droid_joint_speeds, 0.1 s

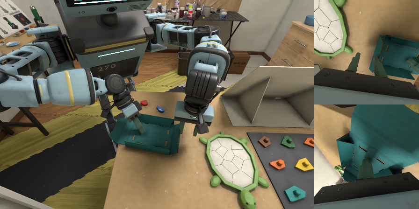R joints 136 29 -108 124 -127 65 18, 508 -39 817, 55 24 -80, -83 8 -55, 0. L joints 136 15 -98 67 101 -90 9, 625 92 868, 0 1 -100, -66 -75 -1, 38. Torso joints 280. Base. Camera 830 -160 1300, -61 36 -70, 49 87 2

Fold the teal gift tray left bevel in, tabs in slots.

[0.00, 0.00, 0.00, 0.00, 0.00, 0.00, 0.00, 1.00, 0.12, -0.06, -0.19, 0.24, 0.17, 0.16, 0.25, 0.66, 0.000, 0.000, 0.000, 0.00]
